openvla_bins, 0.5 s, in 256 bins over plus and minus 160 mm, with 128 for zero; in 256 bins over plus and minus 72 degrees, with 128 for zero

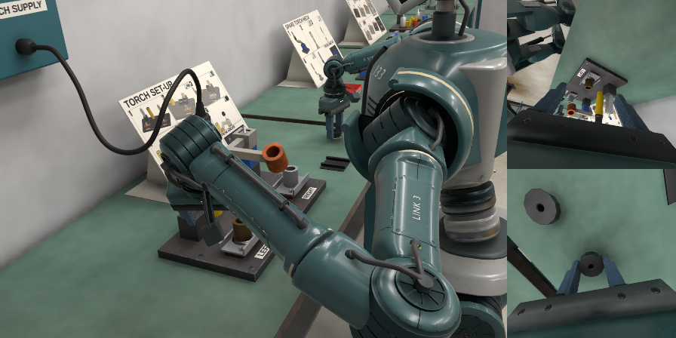R 257 -117 1566, 7 90 43, -65 37 -67, 40. L -49 76 776, 12 49 86, -99 2 13, 89. Base. Camera 1460, -7 -90 -42

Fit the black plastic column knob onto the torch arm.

109 92 91 128 121 125 82 128 128 128 128 128 128 206 128 128 128
